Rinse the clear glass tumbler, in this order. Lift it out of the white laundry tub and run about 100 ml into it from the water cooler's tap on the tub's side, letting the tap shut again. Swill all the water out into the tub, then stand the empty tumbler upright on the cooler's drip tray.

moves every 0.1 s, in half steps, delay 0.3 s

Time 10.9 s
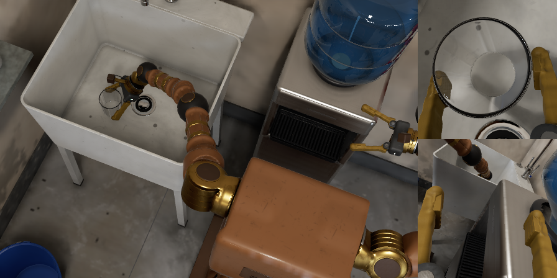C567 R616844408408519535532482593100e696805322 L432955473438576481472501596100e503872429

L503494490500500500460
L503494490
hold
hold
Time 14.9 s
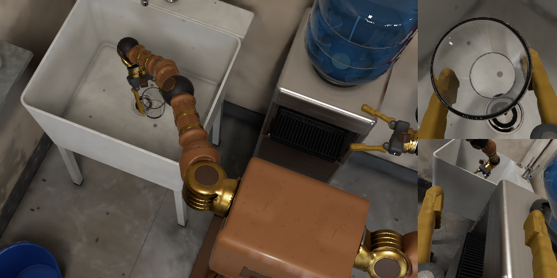C567 R616844408408519535532482593100e696805322 L473929461538575446418499442081e492854433

L545468542500448500500
L546464544500450500500
L546460546500450500500
L543458543500452500500
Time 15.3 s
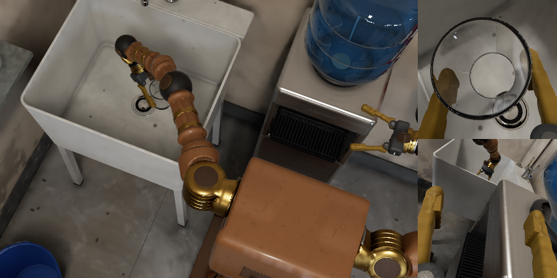C567 R616844408408519535532482593100e696805322 L480925470553576462441500419081e490849434

L541456538500456500500
L533462530500464500500
L525468520502472499500
L514480509
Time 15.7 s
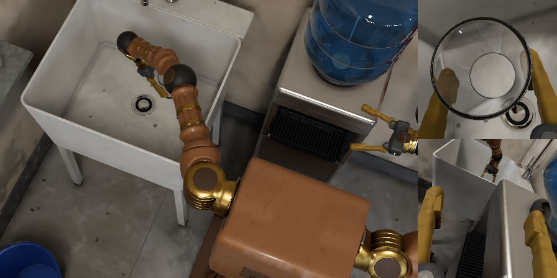C567 R616844408408519535532482593100e696805322 L487919478561576477466499406081e493842435

hold
L503492497
hold
hold
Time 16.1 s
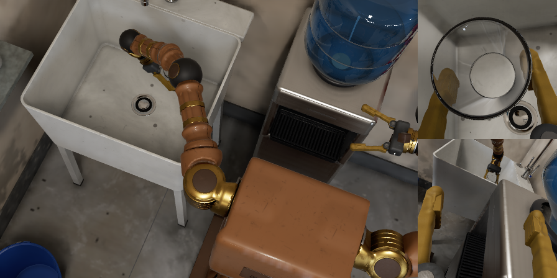C567 R616844408408519535532482593100e696805322 L491915482564576487480500402081e497835436

hold
L510482494500494500500
L523466493500488500500
L539440491500482500500
